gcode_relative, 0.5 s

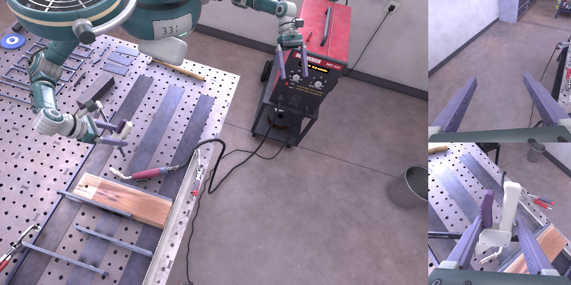R 268 -252 259, 4 69 -72, 100 3 8, 55. L 337 377 366, 83 -21 -51, -22 -97 4, 80. Camera 798 -281 1071, -40 32 -86, 46 88 11

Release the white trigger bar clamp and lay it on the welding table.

T1 G91 G1 X-63.3 Y50.8 Z-36.3 A-9.4 B-0.3 C18.1 S46.8
